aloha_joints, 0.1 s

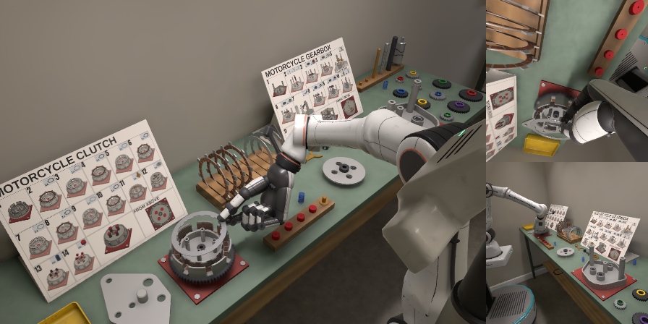R joints -3 11 112 16 90 47, 496 247 972, -14 97 -20, -16 -22 -96, 0, tips 21 57 176, 24 73 178, 9 64 89, -14 61 79, -31 59 73. Torso joints 415. Base. Camera -196 434 1727, 74 -25 -63, -33 -95 -1
[-0.052, 0.184, 1.948, 0.275, 1.571, 0.816, 0.00, 0.021, 0.057, 0.176, 0.024, 0.073, 0.178, 0.009, 0.064, 0.089, -0.014, 0.061, 0.079, -0.031, 0.059, 0.073, 0.415, 0.000, 0.000, 0.000]

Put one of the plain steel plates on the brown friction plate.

[-0.053, 0.183, 1.948, 0.273, 1.571, 0.818, 0.00, 0.027, 0.088, 0.163, 0.029, 0.043, 0.164, 0.009, 0.064, 0.089, -0.015, 0.062, 0.079, -0.030, 0.059, 0.073, 0.415, 0.000, 0.000, 0.000]
